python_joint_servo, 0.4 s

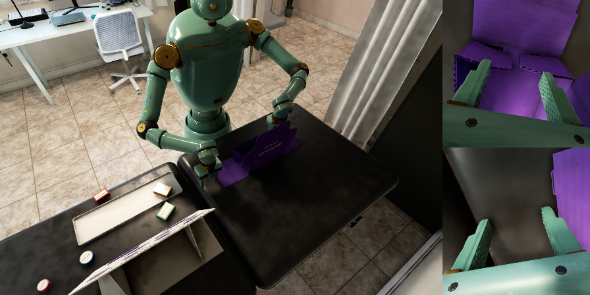R joints 51 41 -46 94 90 -117 75, 521 -287 678, 0 -4 -100, 1 100 -4, 60. L joints 77 24 -76 93 102 -113 12, 523 95 737, 0 0 -100, 100 -1 0, 58. Torso joints 199. Base. Camera 1069 -556 1578, -57 35 -74, 54 84 -2
right.servo_j([0.884, 0.713, -0.799, 1.639, 1.564, -2.041, 1.315])
right.gripper.move(0.060)
left.servo_j([1.349, 0.426, -1.331, 1.622, 1.785, -1.979, 0.204])
left.gripper.move(0.058)
torso.move(0.199)
base.move(0.000, 0.000, 0.000)

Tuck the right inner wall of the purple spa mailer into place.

right.servo_j([0.921, 0.698, -0.828, 1.671, 1.611, -2.097, 1.398])
left.servo_j([1.335, 0.425, -1.331, 1.611, 1.771, -1.967, 0.188])
left.gripper.move(0.059)
